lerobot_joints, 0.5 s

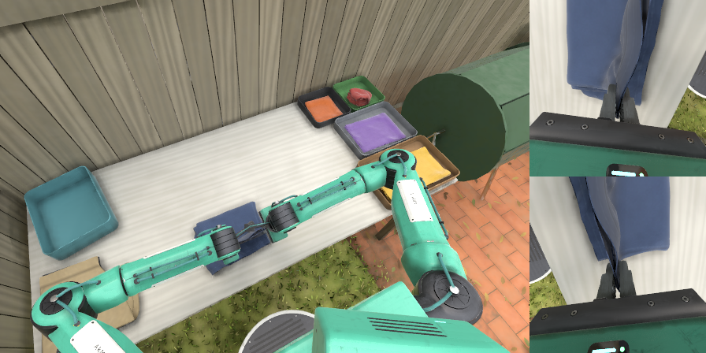R joints 75 34 -97 122 54 -78 1, 489 -72 123, 29 10 -95, 96 -1 29, 7. L joints 79 33 -100 121 56 -80 2, 491 79 128, 29 -3 -96, -96 1 -29, 7. Torso joints 698. Base. Camera 161 115 1067, 47 -25 -85, -44 -90 2
{"right_j1.pos": 75.1, "right_j2.pos": 34.5, "right_j3.pos": -96.6, "right_j4.pos": 121.7, "right_j5.pos": 54.1, "right_j6.pos": -77.9, "right_j7.pos": 1.5, "right_grip.pos": 6, "left_j1.pos": 79.1, "left_j2.pos": 33.1, "left_j3.pos": -100.0, "left_j4.pos": 121.4, "left_j5.pos": 56.1, "left_j6.pos": -79.8, "left_j7.pos": 2.4, "left_grip.pos": 6, "t1.pos": 698.2, "forward.pos": 0.0, "left.pos": 0.0, "turn_left.pos": 0.0}

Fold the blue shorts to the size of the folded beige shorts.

{"right_j1.pos": 68.5, "right_j2.pos": 32.5, "right_j3.pos": -106.2, "right_j4.pos": 127.8, "right_j5.pos": 27.7, "right_j6.pos": -83.2, "right_j7.pos": 13.8, "right_grip.pos": 7, "left_j1.pos": 70.7, "left_j2.pos": 32.2, "left_j3.pos": -108.7, "left_j4.pos": 127.7, "left_j5.pos": 28.0, "left_j6.pos": -81.8, "left_j7.pos": 15.8, "left_grip.pos": 7, "t1.pos": 700.1, "forward.pos": -0.1, "left.pos": 0.0, "turn_left.pos": 0.0}
